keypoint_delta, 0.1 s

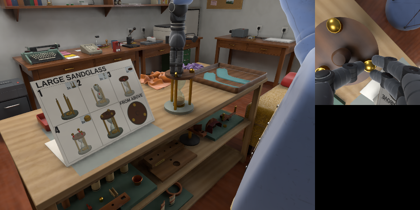R 84 279 921, 0 100 0, -11 0 -99, 10, tips 0 -16 176, 15 17 178, -15 15 177. Base. Camera 493, 0 44 90, 100 1 0

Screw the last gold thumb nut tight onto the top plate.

R502500500505500489495501513t500516493i500486495m500489495 B500500500
